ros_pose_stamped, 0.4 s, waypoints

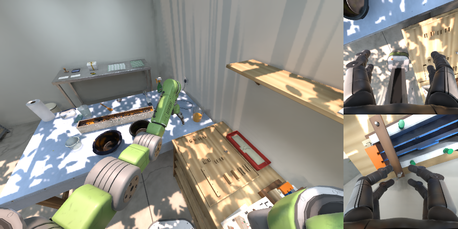R 63 -772 183, 0 0 -100, 100 3 0, 32, tips 19 -24 147, 18 24 146, -18 24 147, -18 -24 146. L 635 -38 298, 0 0 -100, 0 -100 0, 126, tips 18 74 147, 18 -74 147, -18 -74 147, -18 74 147. Base. Camera 116 -9 850, 73 -4 -68, -6 -100 0
right_pose: {position: {x: 0.0627, y: -0.7720, z: 0.1834}, orientation: {x: 0.697, y: 0.717, z: -0.002, w: 0.000}}
right_gripper: {position: 0.0319}
right_thumb: {thumb_x: 0.0186, thumb_y: -0.0243, thumb_z: 0.1466}
right_index: {index_x: 0.0184, index_y: 0.0236, index_z: 0.1463}
right_middle: {middle_x: -0.0184, middle_y: 0.0241, middle_z: 0.1465}
right_ring: {ring_x: -0.0184, ring_y: -0.0236, ring_z: 0.1464}
left_pose: {position: {x: 0.6349, y: -0.0378, z: 0.2983}, orientation: {x: -1.000, y: 0.000, z: 0.001, w: 0.001}}
left_gripper: {position: 0.1261}
left_thumb: {thumb_x: 0.0184, thumb_y: 0.0740, thumb_z: 0.1466}
left_index: {index_x: 0.0184, index_y: -0.0741, index_z: 0.1465}
left_middle: {middle_x: -0.0184, middle_y: -0.0741, middle_z: 0.1465}
left_ring: {ring_x: -0.0184, ring_y: 0.0741, ring_z: 0.1465}
base: {forward: 0.0000, left: 0.0000, turn_left: 0.000}

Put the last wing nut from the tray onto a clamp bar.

right_pose: {position: {x: 0.0891, y: -0.7272, z: 0.1887}, orientation: {x: 0.514, y: 0.858, z: 0.000, w: -0.002}}
right_gripper: {position: 0.0324}
right_thumb: {thumb_x: 0.0186, thumb_y: -0.0247, thumb_z: 0.1466}
right_index: {index_x: 0.0184, index_y: 0.0238, index_z: 0.1461}
right_middle: {middle_x: -0.0184, middle_y: 0.0243, middle_z: 0.1465}
right_ring: {ring_x: -0.0184, ring_y: -0.0238, ring_z: 0.1464}
left_pose: {position: {x: 0.6352, y: -0.0376, z: 0.2982}, orientation: {x: -1.000, y: 0.000, z: 0.000, w: 0.000}}
base: {forward: -0.0001, left: -0.0001, turn_left: 0.000}
